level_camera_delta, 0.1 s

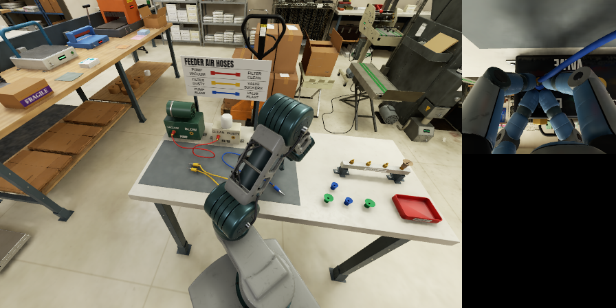R 251 644 691, 13 63 77, -62 -55 56, 10, tips 0 -17 158, 19 0 158, 0 11 155, -11 0 155. Base. Head -27 46. Camera 707, 0 72 69, 100 0 0

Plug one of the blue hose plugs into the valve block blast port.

R502499511502499499490t500507497i489500495m500498499r503500498 B500500500
